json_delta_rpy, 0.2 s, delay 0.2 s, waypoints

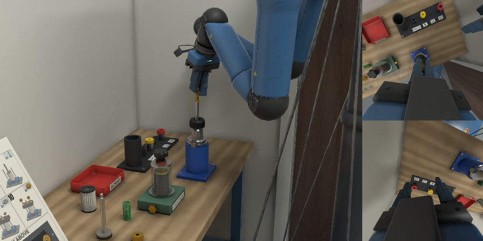R 467 -195 226, 6 0 -100, -61 80 -3, 65. L 382 13 292, 33 -16 -93, -43 -90 0, 11. Camera -238 1269 645, 45 -84 -31, -88 -47 -1

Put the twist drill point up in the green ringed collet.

{"right": {"position": {"x": 0.5, "y": -0.2, "z": -0.2}}, "left": {"position": {"x": 0.5, "y": -0.2, "z": -10.4}, "grip": 0.00}}
